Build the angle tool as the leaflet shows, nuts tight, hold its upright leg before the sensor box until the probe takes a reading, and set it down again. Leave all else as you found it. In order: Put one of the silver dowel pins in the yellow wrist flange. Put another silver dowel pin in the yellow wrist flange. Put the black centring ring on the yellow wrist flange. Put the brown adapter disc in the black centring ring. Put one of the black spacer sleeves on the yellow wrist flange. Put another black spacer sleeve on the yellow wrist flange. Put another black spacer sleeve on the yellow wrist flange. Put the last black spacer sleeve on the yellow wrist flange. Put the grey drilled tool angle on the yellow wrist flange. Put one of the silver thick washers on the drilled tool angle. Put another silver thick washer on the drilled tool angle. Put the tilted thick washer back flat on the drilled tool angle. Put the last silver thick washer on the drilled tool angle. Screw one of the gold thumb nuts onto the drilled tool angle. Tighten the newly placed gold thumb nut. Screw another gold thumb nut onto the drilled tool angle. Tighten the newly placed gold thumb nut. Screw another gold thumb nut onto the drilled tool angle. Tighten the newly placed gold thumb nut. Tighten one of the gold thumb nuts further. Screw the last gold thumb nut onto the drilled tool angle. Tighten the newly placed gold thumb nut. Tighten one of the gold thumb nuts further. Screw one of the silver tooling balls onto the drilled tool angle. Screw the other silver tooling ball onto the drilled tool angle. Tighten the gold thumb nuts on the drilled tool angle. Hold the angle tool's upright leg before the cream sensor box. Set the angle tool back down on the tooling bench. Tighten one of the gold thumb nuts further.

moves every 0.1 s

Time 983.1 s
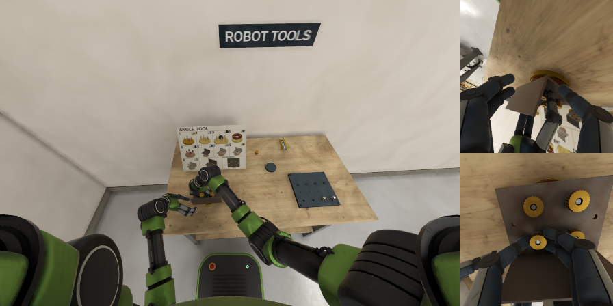C551 R459705337500600500600500509019t500482646i512519647m488518647e531651271 L446700321561577518441529575069t500544645i512458646m488458647e454655217 E500552

Rt500501500i500499500m500499500
Rt500511496i500491497m500492497
Rt500520490i500483493m500485493
Rm500485494
Rt500519491i500484494m500485494
R501498499500503500500t500518492
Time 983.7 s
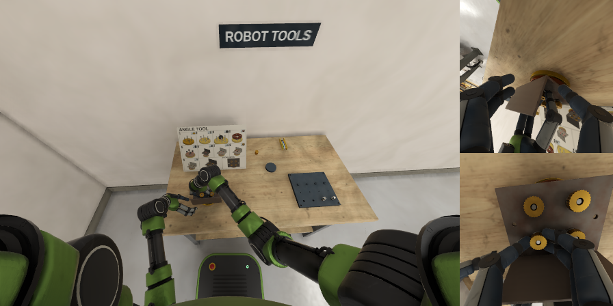C551 R459705337500600500600500509015t500484645i512517646m488516646e531651271 L446701321561577518441529575069t500544645i512458646m488458647e454655217 E500552

R501498499500507500500
R501498500500510500500
R501498499500512500500
R501498499500512500500
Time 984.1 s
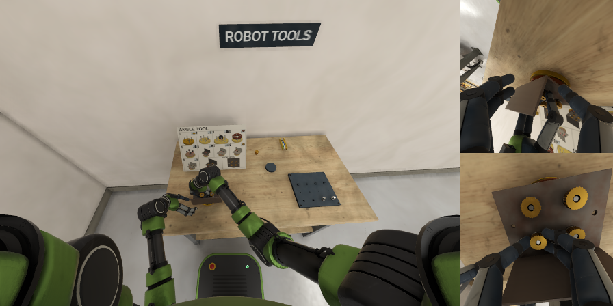C551 R459705337500600500600500500015t500484645i512517646m488516646e532652270 L446700321561577518441529575069t500544645i512458646m488458647e454655217 E500552

R501498499500511500500t500521490i500482493m500482493
R501498499500508501500t500523488i500480492m500480492
Rt500525487i500479491m500479491
hold
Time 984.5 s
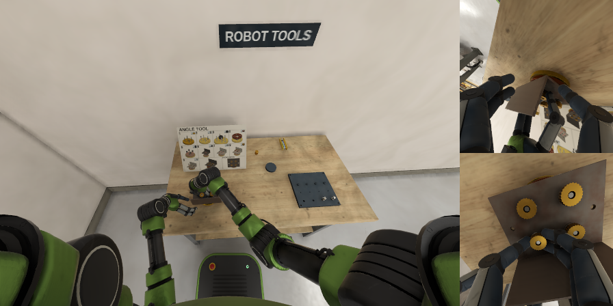C551 R459705337500600500600500491015t500485644i512516646m488516646e532652269 L446701321561577518441529575069t500544645i512458646m488458647e454655217 E500552

hold
R501498499500501500500t500519491i500484494m500484494
Rt500507497i500494498m500494498
Rt500499500i500501500m500501500
Rt500498500i500502500m500502500
Rt500497500i500503500m500503500
